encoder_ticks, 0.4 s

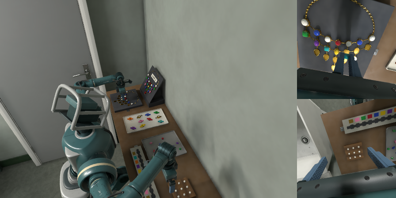R joints -10 123 30 112 -53 92 -145, 353 -326 237, 0 0 -100, 0 100 0, 110. L joints 75 100 -74 98 -87 91 -2, 319 563 65, 1 -1 -100, -1 -100 1, 13. Torso joints 256. Base. Camera 157 -792 1124, 21 75 -63, 95 -31 -5
1936,3450,2384,3327,1442,3092,394,110,2901,3184,1211,3165,1060,3082,2028,13,256,0,0,2048

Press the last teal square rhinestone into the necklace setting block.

1936,3450,2384,3327,1442,3092,394,110,2889,3186,1198,3168,1057,3057,2041,0,256,0,0,2048
